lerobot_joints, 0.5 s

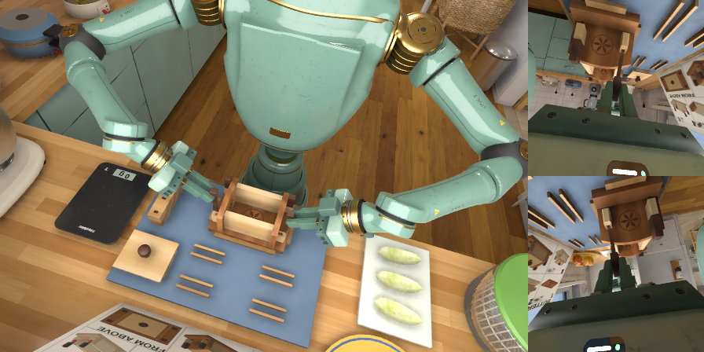R joints 68 54 -78 109 129 -56 138, 421 -98 163, -1 80 -60, -100 -3 -3, 13. L joints 67 54 -76 109 128 -57 139, 421 99 164, -1 -80 -60, 100 -4 4, 13. Torso joints 427. Base. Camera 755 74 758, -58 -9 -81, -28 96 9
{"right_j1.pos": 67.7, "right_j2.pos": 54.4, "right_j3.pos": -77.5, "right_j4.pos": 109.1, "right_j5.pos": 128.6, "right_j6.pos": -55.6, "right_j7.pos": 138.1, "right_grip.pos": 12, "left_j1.pos": 66.5, "left_j2.pos": 54.4, "left_j3.pos": -75.9, "left_j4.pos": 109.3, "left_j5.pos": 127.9, "left_j6.pos": -56.5, "left_j7.pos": 138.7, "left_grip.pos": 12, "t1.pos": 426.7, "forward.pos": 0.0, "left.pos": 0.0, "turn_left.pos": 0.0}

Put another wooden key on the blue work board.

{"right_j1.pos": 71.7, "right_j2.pos": 57.2, "right_j3.pos": -79.7, "right_j4.pos": 114.4, "right_j5.pos": 121.4, "right_j6.pos": -64.4, "right_j7.pos": 135.4, "right_grip.pos": 0, "left_j1.pos": 70.4, "left_j2.pos": 57.2, "left_j3.pos": -77.9, "left_j4.pos": 114.4, "left_j5.pos": 121.4, "left_j6.pos": -65.6, "left_j7.pos": 135.7, "left_grip.pos": 0, "t1.pos": 426.7, "forward.pos": 0.2, "left.pos": -0.2, "turn_left.pos": 0.0}
